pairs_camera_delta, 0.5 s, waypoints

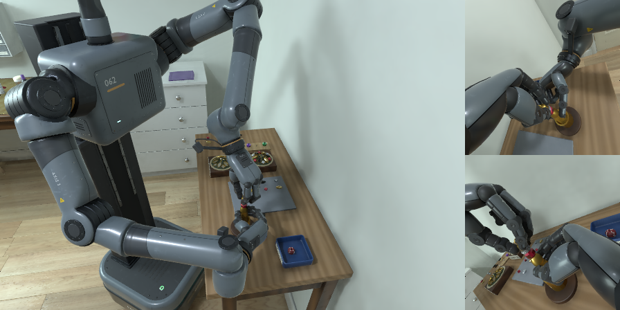R 37 171 785, -28 -34 90, 96 -17 23, 16, tips 16 29 124, 25 60 125, 6 63 124, -14 43 56. L 30 120 751, 0 81 59, -65 -45 61, 5, tips 17 -36 123, 24 -56 124, 6 -59 124, -14 -43 57. Base. Camera 1441, 0 -81 -59

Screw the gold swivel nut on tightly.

R: position x=-1 y=+1 z=+0 rotation rx=+0.1 ry=+0.1 rz=-0.1 grip=-15 thumb thumb_x=+1 thumb_y=+32 thumb_z=-13 index index_x=-1 index_y=-15 index_z=-6 middle middle_x=+0 middle_y=-18 middle_z=-9 ring ring_x=+0 ring_y=+0 ring_z=+0 | L: position x=+0 y=+0 z=+0 rotation rx=+0.0 ry=-0.1 rz=+0.0 grip=+12 thumb thumb_x=+1 thumb_y=+8 thumb_z=+0 index index_x=+1 index_y=-9 index_z=+0 middle middle_x=+0 middle_y=-8 middle_z=+0 ring ring_x=+0 ring_y=+1 ring_z=+2
